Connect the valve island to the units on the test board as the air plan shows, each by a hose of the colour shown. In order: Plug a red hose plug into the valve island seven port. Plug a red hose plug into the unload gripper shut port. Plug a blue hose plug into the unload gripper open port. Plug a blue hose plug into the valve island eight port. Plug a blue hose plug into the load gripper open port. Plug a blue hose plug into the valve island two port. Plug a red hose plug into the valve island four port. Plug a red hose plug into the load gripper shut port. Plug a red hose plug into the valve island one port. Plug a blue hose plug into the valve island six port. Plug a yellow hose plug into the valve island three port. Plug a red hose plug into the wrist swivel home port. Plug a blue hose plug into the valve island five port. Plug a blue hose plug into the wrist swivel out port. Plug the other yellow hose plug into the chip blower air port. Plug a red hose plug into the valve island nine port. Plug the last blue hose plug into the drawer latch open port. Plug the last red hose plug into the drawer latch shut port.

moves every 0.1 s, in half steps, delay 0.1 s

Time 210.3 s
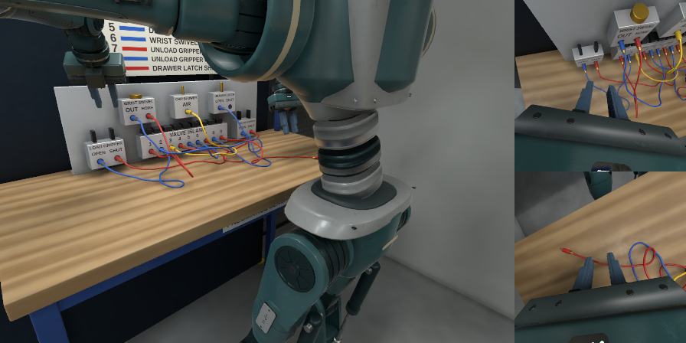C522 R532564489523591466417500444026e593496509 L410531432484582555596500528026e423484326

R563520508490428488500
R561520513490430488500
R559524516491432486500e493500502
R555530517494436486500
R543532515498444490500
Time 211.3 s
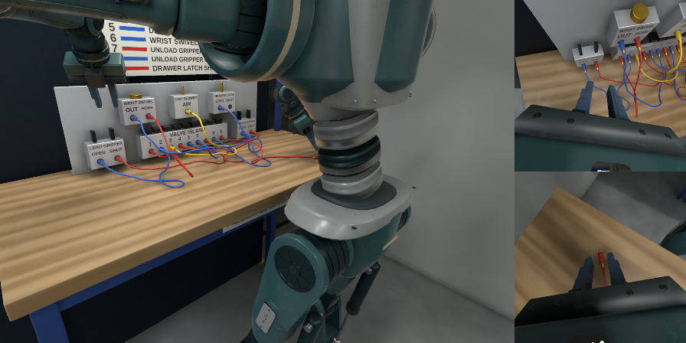C522 R555577494557582498497500400026e591500509 L410531432484582555596500528026e423484326

hold
hold
hold
R501506501
R503516503
R506526503
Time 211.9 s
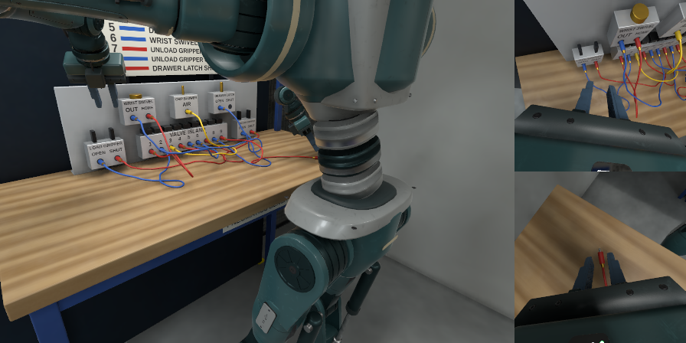C522 R556578494557582499498500400026e591501509 L410531432484582555596500528026e423484326

R506532503
R506530500
R506526500
R503516503
R501508501
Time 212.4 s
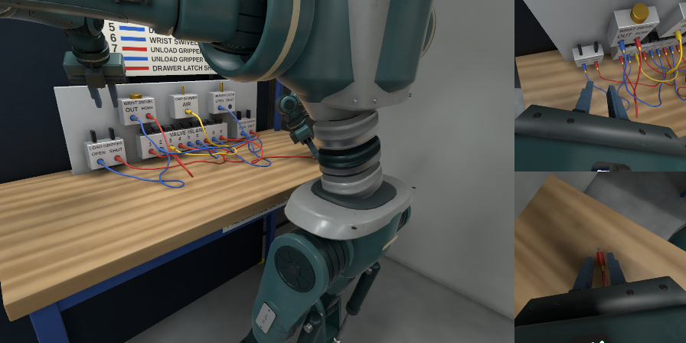C522 R557586494557582499498500400026e590504508 L410531432484582555596500528026e423484326

hold
hold
hold
R500500500500502500474
hold
R500500500500500500500
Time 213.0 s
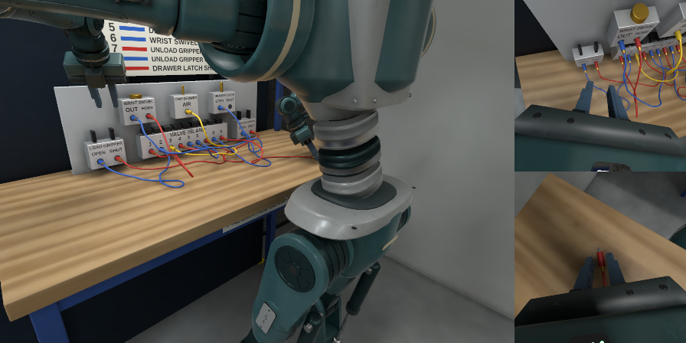C522 R557586494557582499498500400020e590505508 L410531432484582555596500528026e423484326

hold
hold
hold
R500496500
R497486500500502500500
R494472500500510500500
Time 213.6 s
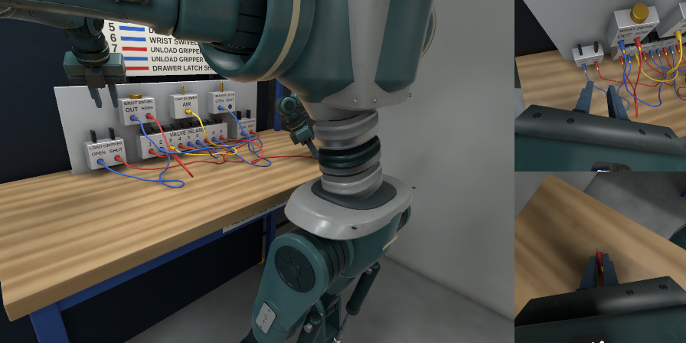C522 R557586494557582499498500400011e590504508 L410531432484582555596500528026e423484326

R490458496500518500500
R480454492502532504500
R470454489503546508500
R461460486503558511500e513478501
R451468483506566514500e514484499
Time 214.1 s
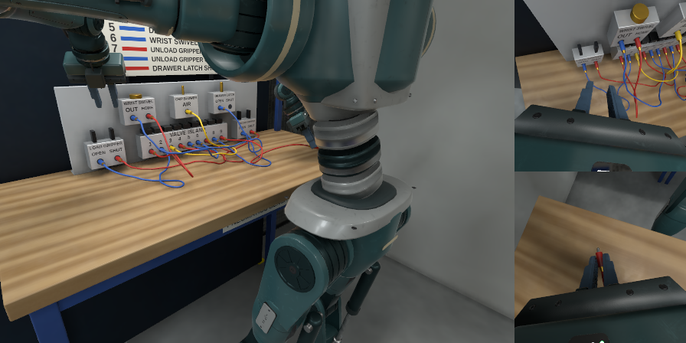C522 R552575492550585484469501405011e593501509 L410531432484582555596500528026e423484326

R447474484508572512500e515492498
R443476489509574514500e517496496
R440476494510574512500e515490498
R445478498512574508500
R445476501512574505500
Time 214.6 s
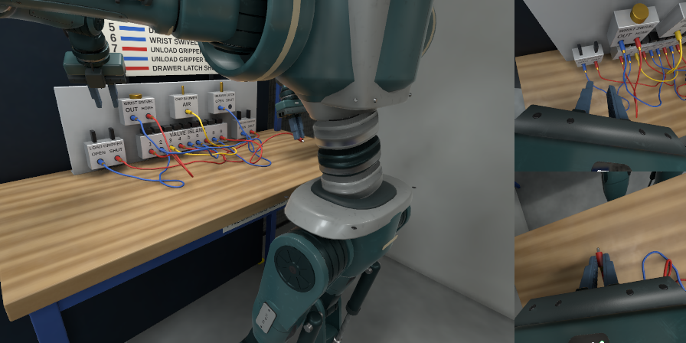C522 R537567490522592466416500445011e597497508 L410531432484582555596500528026e423484326

R445476504510574504500
R448476507510576501500
R448476510508576500500
R450476511506576500500e501486501
R450476514504576501500
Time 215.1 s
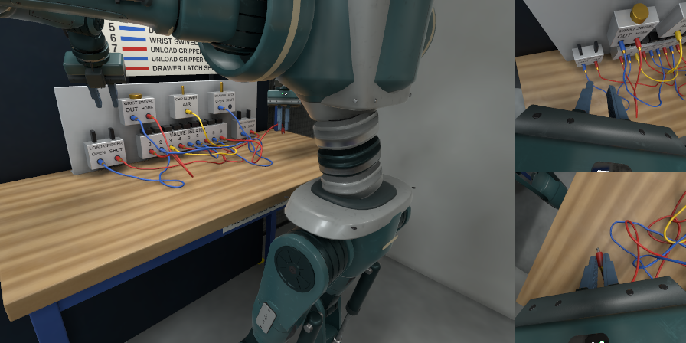C522 R522561491496595468401501513011e599496508 L410531432484582555596500528026e423484326

R451476515503576500500
R454476515500576500500
R453476516497574503500
R453476519496576504500
R453474522495576506500e496490502
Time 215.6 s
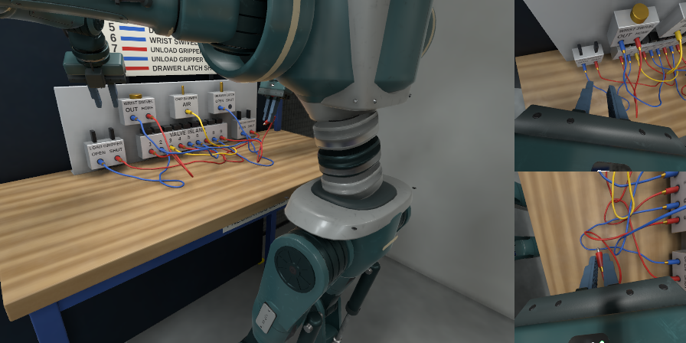C522 R509554496475594478433500574011e598494508 L410531432484582555596500528026e423484326

R452474524495576509500e493488502
R455476526498576511500e493492502
R458478529499574513500e490498502
R459476533499574516500e487498502
R462476536501576517500e483496504
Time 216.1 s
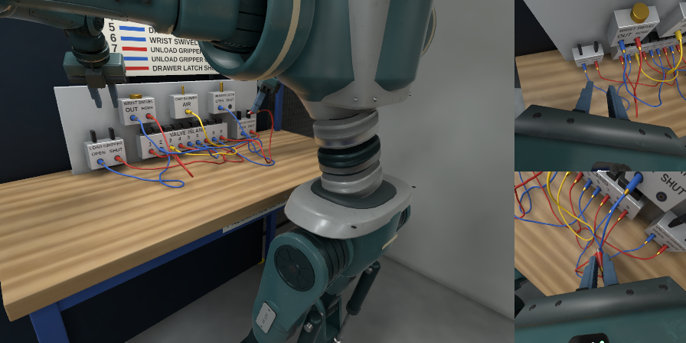C522 R497547503457590499497500600011e596492509 L410531432484582555596500528026e423484326

R467478540504574517500e475500504
R469480543505572515500e468500506
R471490544506566514500
R471506544508558510500
R471520541505544507500
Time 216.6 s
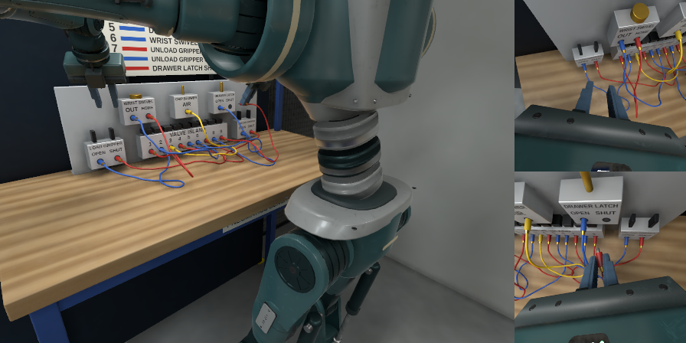C522 R488543514455583532558500581011e588492510 L410531432484582555596500528026e423484326

R472528537503530503500
R477526528501518501500
R484516518
R491506510500502500500
R496502504
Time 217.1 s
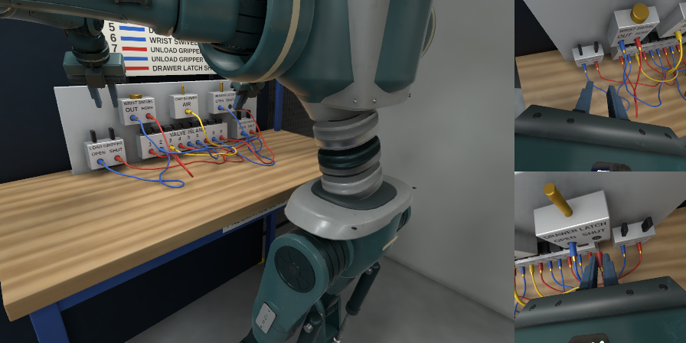C522 R482548522461582542574500568011e578496511 L410531432484582555596500528026e423484326

hold
hold
R495498509
R487498518500502500500
R484498518
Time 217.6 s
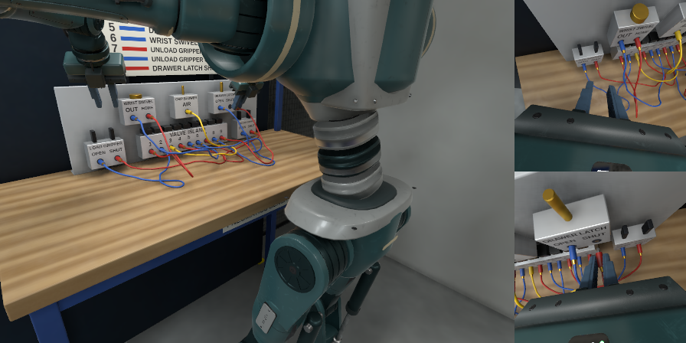C522 R481548523461582542574500567011e577496511 L410531432484582555596500528026e423484326

R487498515501500501500
R487496515503500503500
R485496519504500504500
R481496524
R479496527506500505500e487494499
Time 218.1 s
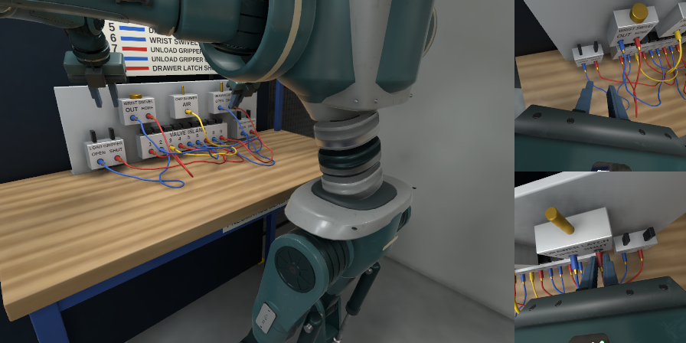C522 R478548526461582543574500567011e574496510 L410531431484582555596500528026e423484326

R483496525
hold
R493498510503502503500
R499500501500502500500
R500500500
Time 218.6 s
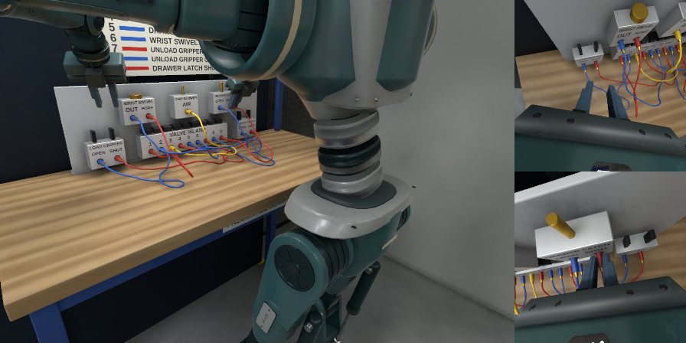C522 R478548527462582543574500567011e573495510 L410531431484582555596500528026e423484326

R500500500
hold
hold
R500500500500500500515
hold
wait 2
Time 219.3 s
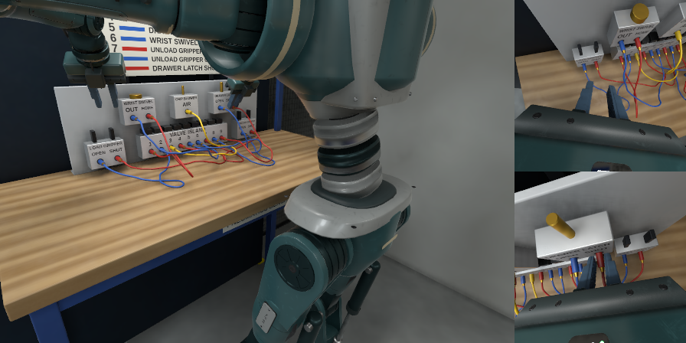C522 R478548527461582543574500567021e574495510 L410531432484582555596500528026e423484326

hold
hold
R501496499
R504490496500498500500
R512478490500496500500
R522466485500492500500
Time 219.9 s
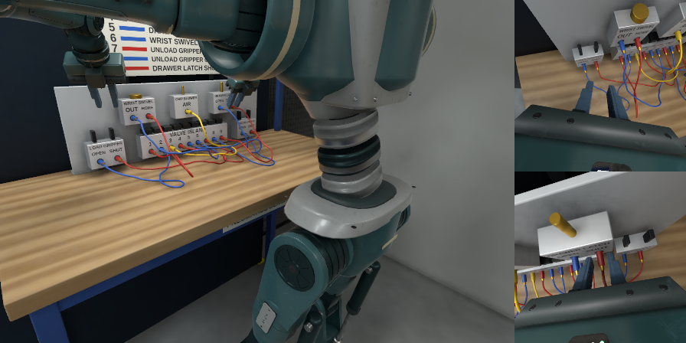C522 R478547526461582543574500568026e574495510 L410531432484582555596500528026e423484326

R538458485500486500500
R556456489499478499500
R576460494499470499500
R595464500500464500500
R596470504499464501500
